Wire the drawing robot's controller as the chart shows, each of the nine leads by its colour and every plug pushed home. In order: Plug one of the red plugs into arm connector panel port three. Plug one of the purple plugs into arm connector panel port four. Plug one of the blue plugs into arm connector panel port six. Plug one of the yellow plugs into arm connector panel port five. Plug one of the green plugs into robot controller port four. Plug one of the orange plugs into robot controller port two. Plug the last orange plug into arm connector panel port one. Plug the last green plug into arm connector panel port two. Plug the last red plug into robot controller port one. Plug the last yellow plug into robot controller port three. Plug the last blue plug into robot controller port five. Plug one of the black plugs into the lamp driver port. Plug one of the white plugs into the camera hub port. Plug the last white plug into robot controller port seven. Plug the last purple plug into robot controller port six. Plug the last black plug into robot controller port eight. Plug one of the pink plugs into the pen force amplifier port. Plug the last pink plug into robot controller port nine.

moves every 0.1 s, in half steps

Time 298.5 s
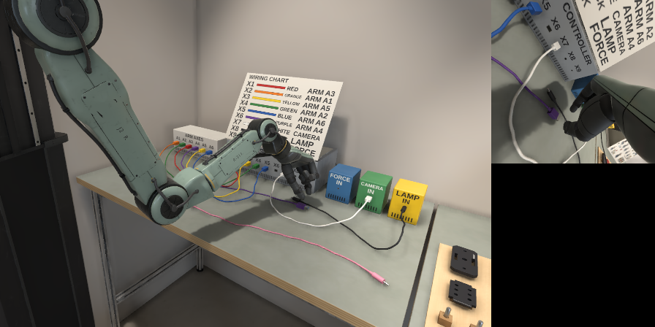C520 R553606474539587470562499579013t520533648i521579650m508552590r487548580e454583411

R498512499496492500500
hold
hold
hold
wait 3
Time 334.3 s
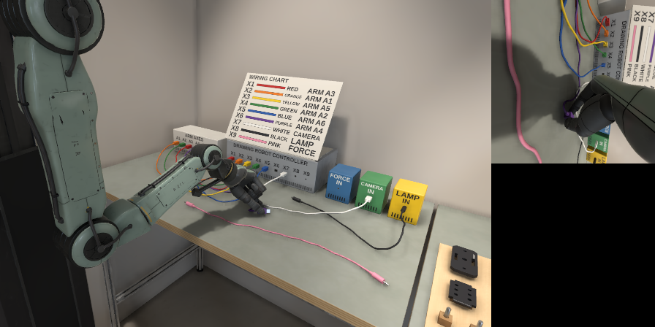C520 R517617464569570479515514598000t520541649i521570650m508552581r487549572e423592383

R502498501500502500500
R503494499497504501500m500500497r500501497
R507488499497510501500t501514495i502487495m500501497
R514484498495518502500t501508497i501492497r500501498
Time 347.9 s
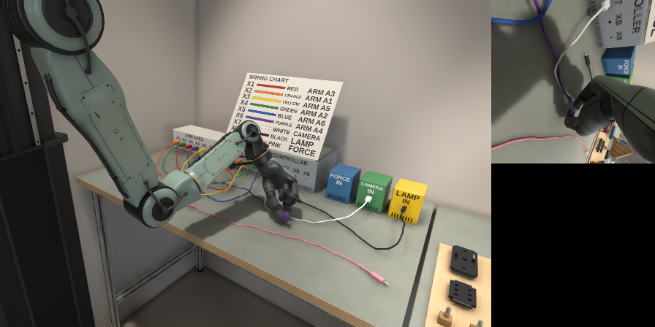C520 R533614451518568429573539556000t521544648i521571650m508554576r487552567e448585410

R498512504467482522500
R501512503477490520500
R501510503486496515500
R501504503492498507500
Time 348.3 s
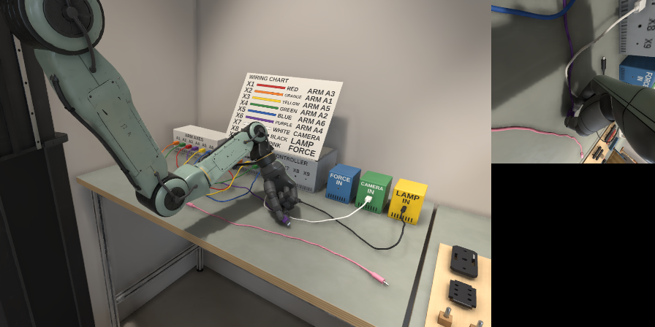C520 R533615451515558420563557553000t521544648i521571650m508554576r487552567e453582417

hold
hold
hold
hold
Rt500518493i503482493
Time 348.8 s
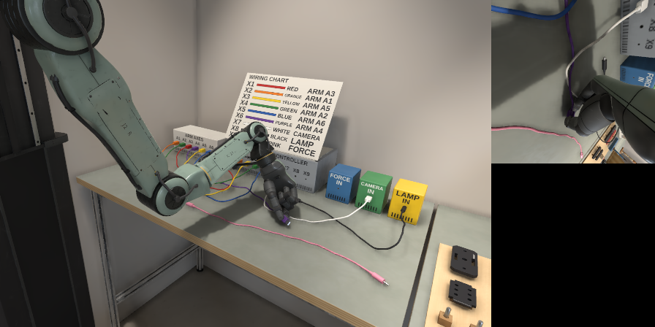C520 R533615451515558420562557553000t521544648i521571650m508554576r487552567e453581417

hold
hold
hold
hold
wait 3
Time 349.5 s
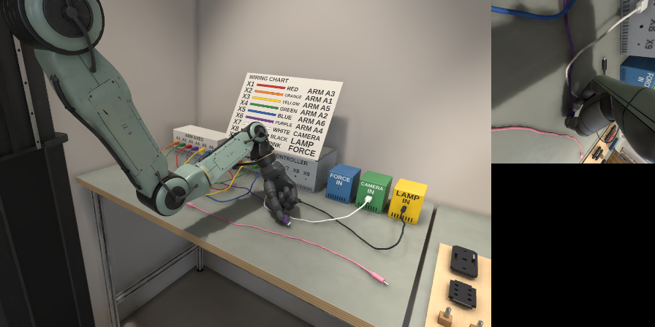C520 R533615451515558420563557553000t520544648i521571649m508554576r487552567e453581417

hold
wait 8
R502498501503500499500t500510497i502490497
R505496503504500496500t500501500i500499500
R508496506506500492500t500499500i500501500
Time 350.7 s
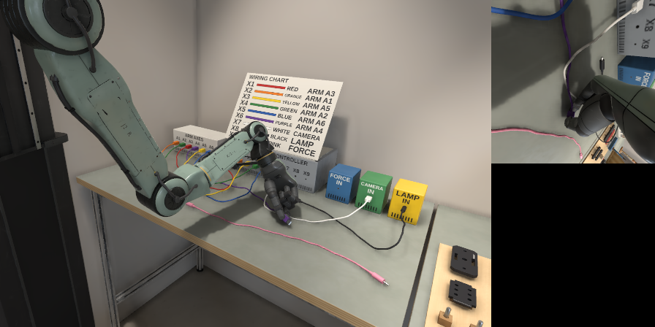C520 R534615452517559421564554554001t520542648i521572650m508554576r487552567e453582417

R507494508507500490500
R504496504505500494500t500500499i500500499
R500498500t500499500i500501500
R499492497504500496500t500496500i499504500
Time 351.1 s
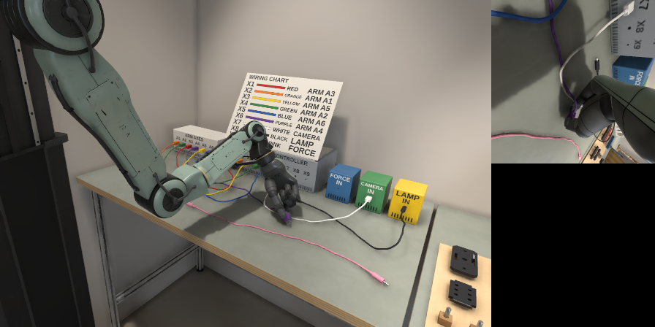C520 R535614453519561423566550556003t520541648i521574650m508554576r487552567e452582416

R499484497509500491500t500489500i499509500m500501504r500498505
R500476496516502486500t500491500m500499505r500496508
R499472493522506482500t499495500i499503500m500499509r500498509
R500476487531510482500r500499507
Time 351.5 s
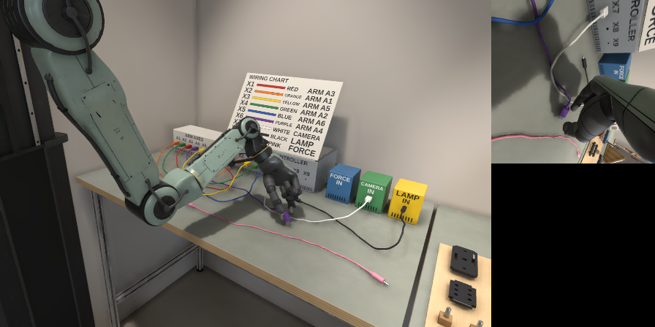C520 R535609452524570433573533560016t520532648i520581650m508552584r487549576e449585411

R502484483537512483500m499501505
R501490480541514485500m499500503r500500502
R501492480537514487500m500500503r500500501
R502494483529510490500r500500501
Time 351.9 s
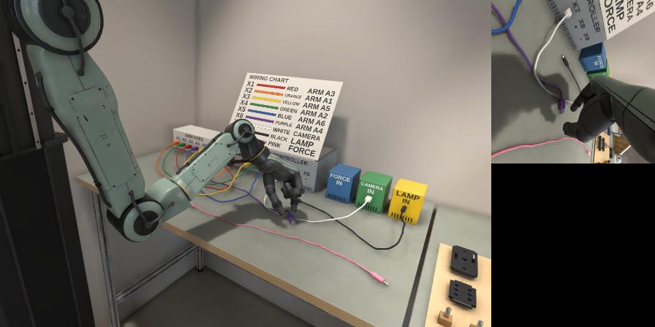C520 R535607449527584453581507558016t519532648i520581650m508552588r487548579e442589401

R501496489521508493500m500500502
R500498496512504495500
R499500497
R500502500500500500500
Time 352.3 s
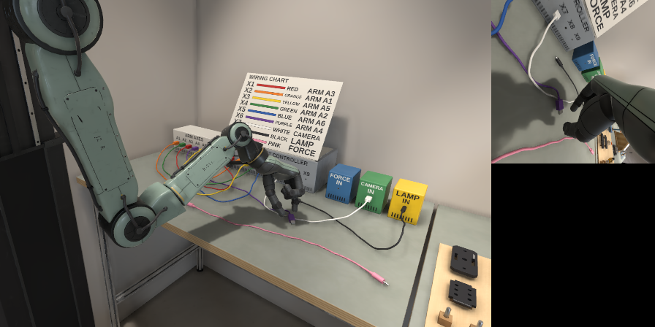C520 R535607448529587459582500557015t519532648i520581650m508552589r487548580e439590397

R500500500
hold
hold
hold
R504500502500506500500
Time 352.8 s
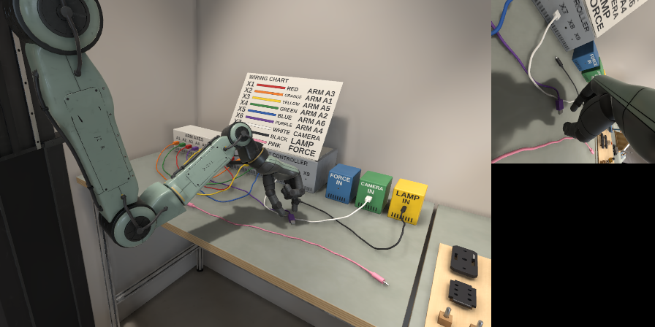C520 R535607448528587459583500556015t519532648i520581650m508552589r487548580e439590397

R506500505500514500500
R510500507500524500500
R513502509500532500500
R516500512500542500500
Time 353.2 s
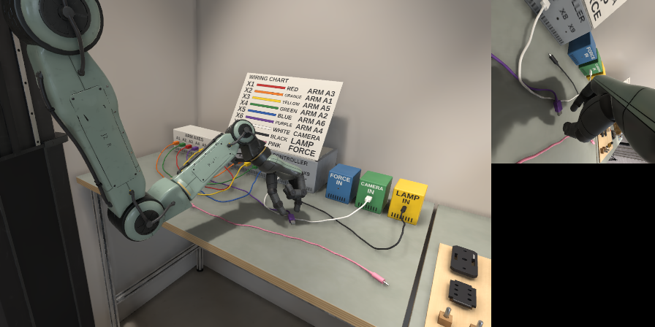C520 R537607449521587455591500541015t519532648i520581650m508552589r487548580e443588403

R516498512500546500500
R516498512498544499500
R515500510497540501500
R512500508500530500500
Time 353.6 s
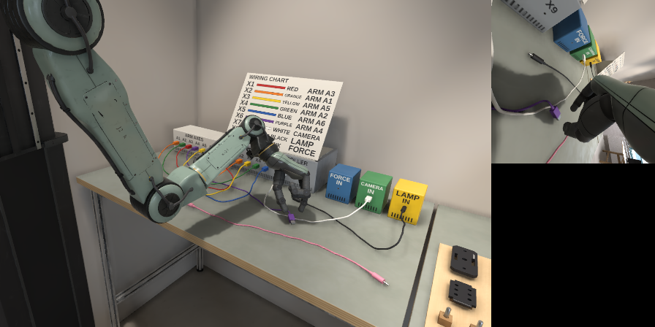C520 R540607451504586450600500508015t519532648i520581650m508552589r487548580e452583414

R507498504500520500500
R504498502500510500500
hold
R500500500
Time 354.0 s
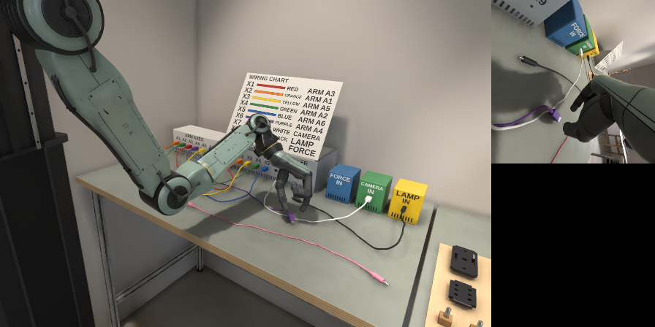C520 R541607452499586450600500499015t519532648i520581650m508552589r487548580e455581417

hold
hold
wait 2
R495514511492490498500t500502500i500498500
R492528521485480499500t500501500i500499500
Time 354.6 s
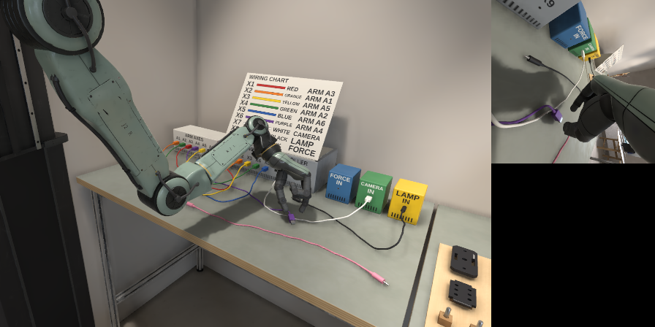C520 R540610453502584446600500504014t520533648i520580650m508552589r487548580e454581417

R492534521485480499500t501506499i501494499m500500498r500500498
R495534515490486497500t500501500i500499500m500500501r500500501
R497530505t500502500i500497500m500501500r499500500
R500522500500498500500t500507498i501493498m500500497r500500498
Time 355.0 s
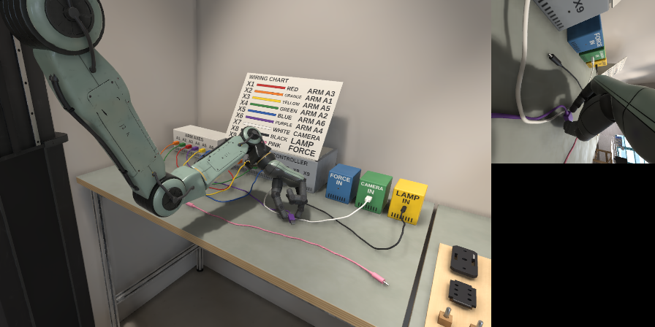C520 R540616456508581441599499513010t520536648i521577650m508553589r486548579e451582417

R500510500t500498500i500501500m500500501r500500501
Rt500502500i500498500m500499500r500500499
R498500499500500500500t500506499i501493499m500500497r500501497
Rt501514497i502488497m500500496r500500496
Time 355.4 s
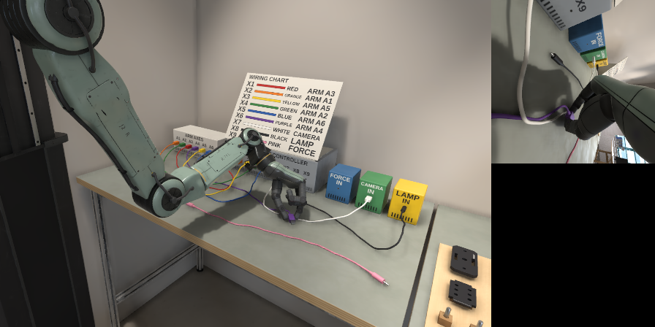C520 R540617456508581441599499513003t520540647i521573649m508552586r486549576e451582417

Rt501513497i502488496m500500496r500500497
Ri502488496m500500496r500500497
Rt501511497r500500497
Ri502487496m500500496r500501497
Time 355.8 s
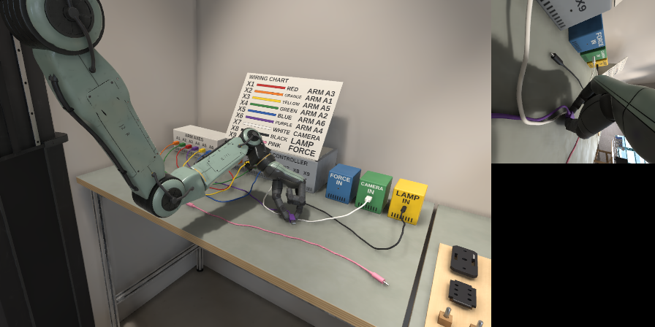C520 R540617456508581441599499513002t519541647i521572649m508552582r486549573e451582417

Rt502512496m500500496r500501497
Rr500501497
Rm500501497r500501497
R500500500
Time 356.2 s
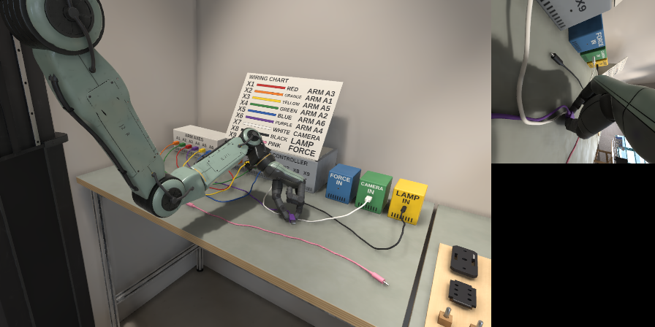C520 R540617456508581441599499513002t519542647i521572649m508553577r486550569e451582417

R500488500500498500500
R500474500500494500500m500501499r500501499
R498460499498484499500
R496454498499476497500
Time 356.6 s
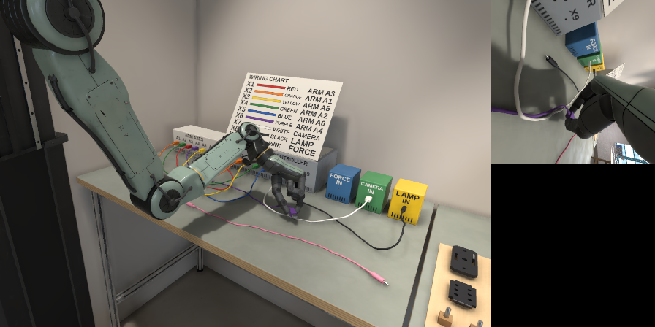C520 R540610456514580442598499522003t520542647i521572649m508554576r486551568e450583415

R494452499499466497500
R494452499499456497500
R493456501499450497500
R491462505499448497500
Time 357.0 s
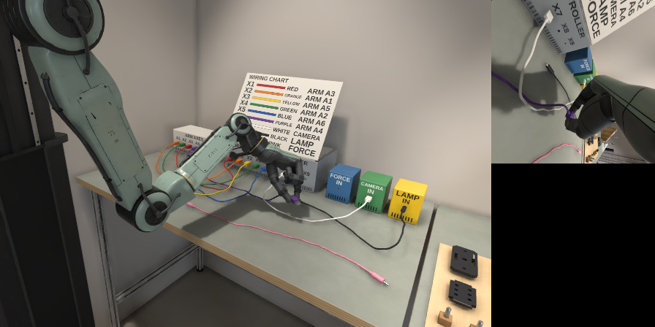C520 R539600456535579450584497554003t520542647i521572649m508554576r486552568e445587408

R488468510500446496500
R487476518500446496500
R484486523499448497500
R483492530499448497500
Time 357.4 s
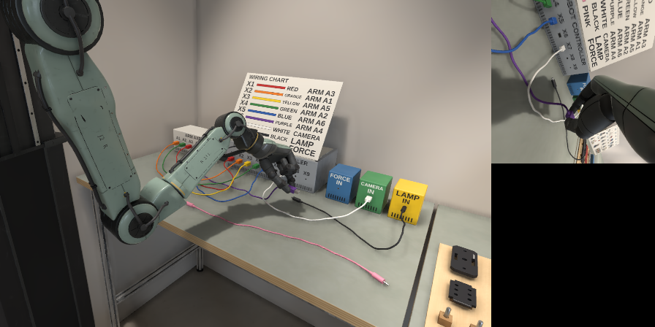C520 R536595462554578468555496583003t520542647i521572649m508554576r486552568e439589400

R484498532502446496500
R484502532502446496500
R484504532499446497500
R484502532498446499500
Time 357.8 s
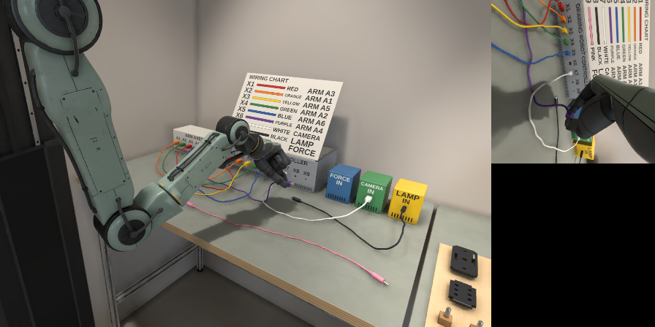C520 R533595470565576493517495598003t520542647i521572649m508554576r486552568e437590395

R486502533501446498500
R488504534501446498500
R488504534501446498500
R488502534500446500500
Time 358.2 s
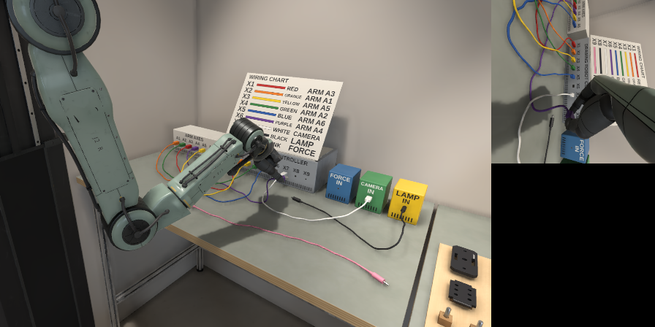C520 R530595479565574520475496597003t520542647i521572649m508554576r486552568e440590395

R488502534498446499500
R489502535499446497500
R490504533500446500500
R489504535498446499500
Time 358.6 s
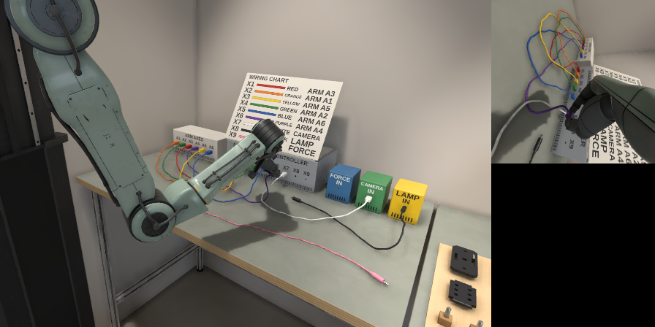C520 R527595488553572544439498579003t520542647i521572649m508554576r486552568e450587399

R489504541498450499500
R486508551500458500500
R488518561500468500500
R493528568497480501500
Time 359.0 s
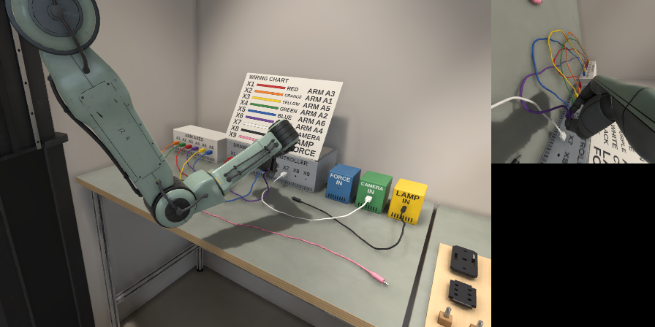C520 R524598500540572557419499558003t520542647i521572649m508554576r486552568e460582407

R500534572497490501500
R508538566500496500500
R516534550
R517524533
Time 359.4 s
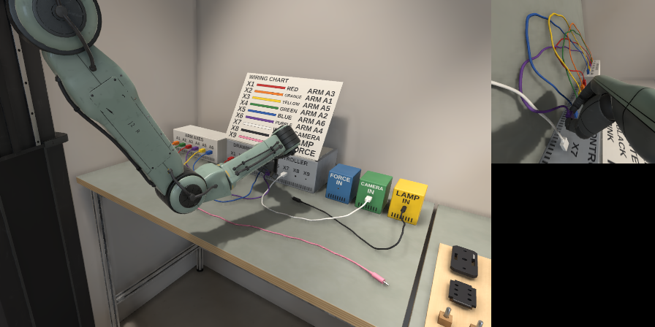C520 R526605514538572558417499555003t520542647i521572649m508554576r486552568e465578415

R513512515
hold
R500498500
hold
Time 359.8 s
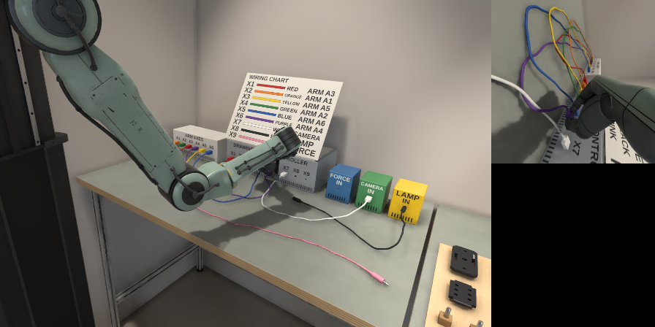C520 R527606515538572558417499555003t520542647i521572649m508554576r486552568e466577416

hold
hold
hold
R504502504502502501500
R507502508503504504500t501511497
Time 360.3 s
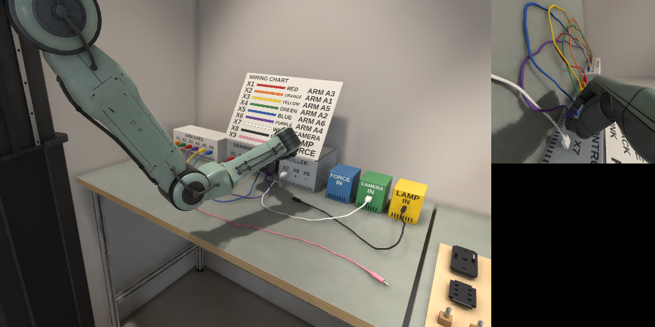C520 R527607516538572558417498556003t520542647i521572649m508554576r486552568e466577416

R508502511504504504500
R508502511504504504500
R507502508
R504500504i502489497
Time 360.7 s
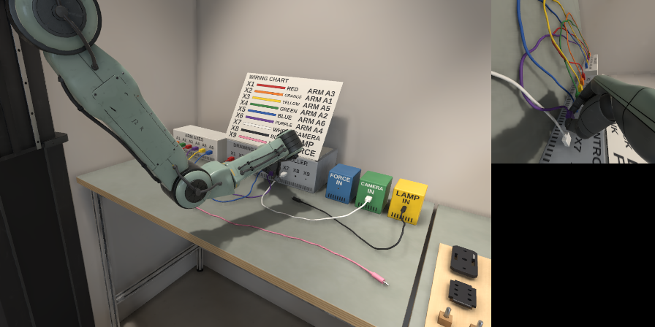C520 R529607518537572559419495558003t519541647i521572649m508554576r486552568e467576417

R502500505
R504500506
R504500504t502512497i502487496
R504500504
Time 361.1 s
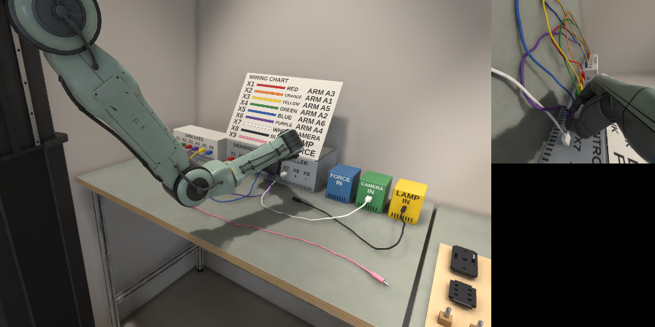C520 R530607518537572559419495558003t519541648i522572649m508554576r486552568e468575418

hold
hold
Rt502515495i502484495
R503500504t503525491i503475490m500500501
R504500504t504527489i504473488
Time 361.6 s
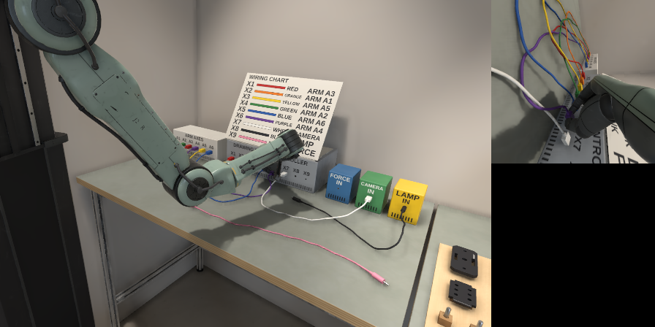C520 R530607519537572559419495558002t519542648i521572649m508554576r486552568e468575418

R506500505500498500500t504528489i505472488m500499500
R507500508m500500499
R508500511500498500500
R507502512500496500500
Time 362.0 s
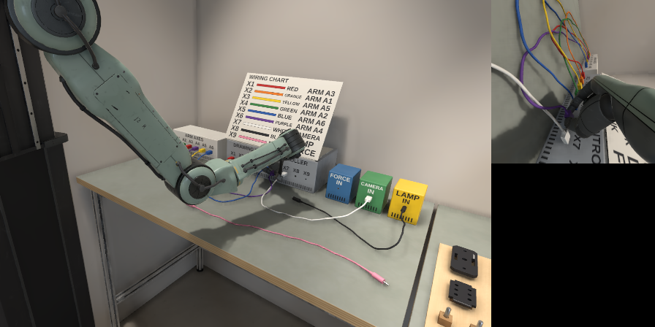C520 R531607519536572559418495557001t521542648i527571650m508554576r486552568e470574419

R511502514501496498500
R512502517501496498500
R514502518500496500500
R515504519
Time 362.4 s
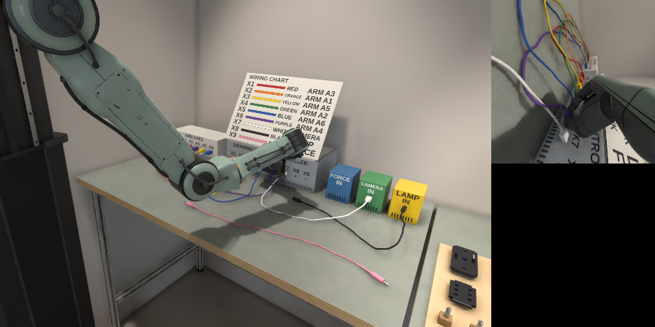C520 R531607520534572561416494554001t522542648i527571650m508554575r486552568e472572420

R515504519501498498500
R517504520
R521504521501498498500
hold
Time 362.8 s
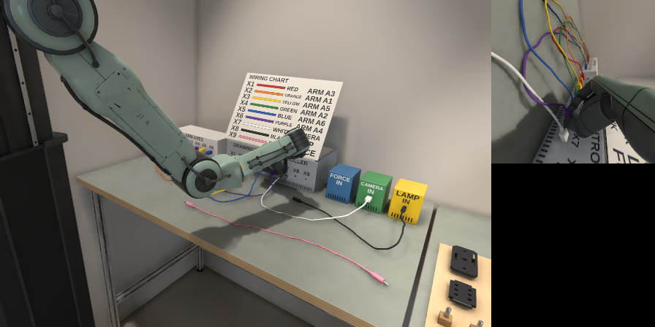C520 R532606520533572561415494552001t523543647i527572650m508554575r486552568e474570421

hold
hold
hold
R516506521
R514506522
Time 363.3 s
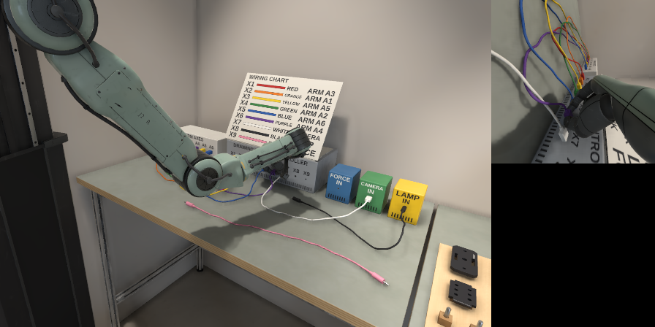C520 R532606520532572561415494552001t524543647i527572650m508554575r486552568e474570422

R513506524
R513508524
R512508521
hold
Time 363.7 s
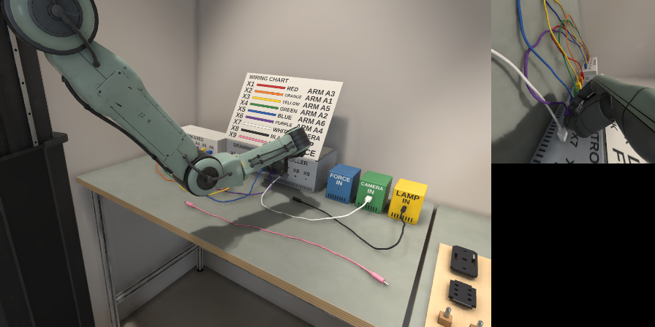C520 R532606521533572561415494552001t524543647i527572650m508554575r486552568e474570422

hold
R506504510t499514495i498484494
R501500498500500500500t499500500i500499500
R501500498t500499500i501500500
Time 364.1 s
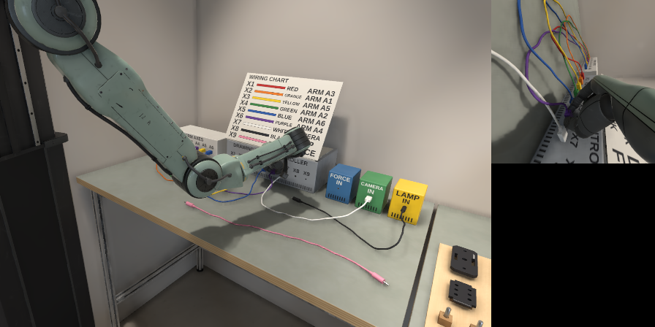C520 R532606521533572561415494552003t523542647i526574651m508554575r486552568e473571421

Ri501500500
Rt501500500i501500500
R500500500t500499500i500500499
R500498500t500498500i500502500
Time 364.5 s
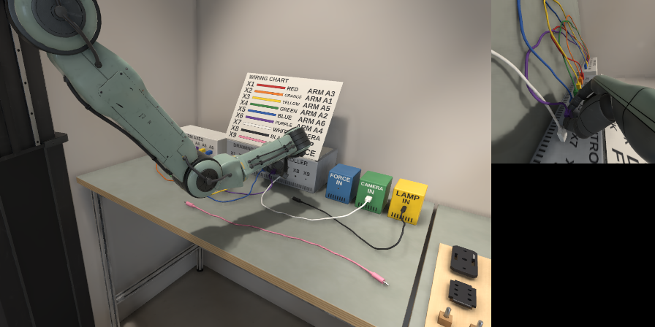C520 R532606521533572561415494552005t524540648i527575650m508554575r486552568e473571421

R497490496i500502499
R492476489
R486462480t499498500i498501500m500499505r500498504
R481454471t498497501i497501501m500499507r500497507
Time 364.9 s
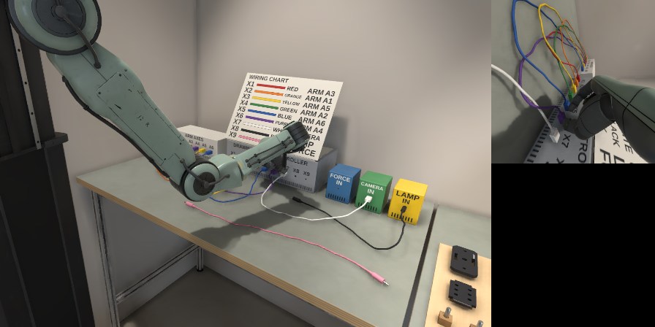C520 R530600518533572561415495552008t523538648i526577650m508553578r486550570e472572420

R471450459t497497501i496501501m500500507r500497508
R465448449t497497501i496500500m500500507r500499507
R461458447m499500506r500500505
R464468451m499499505
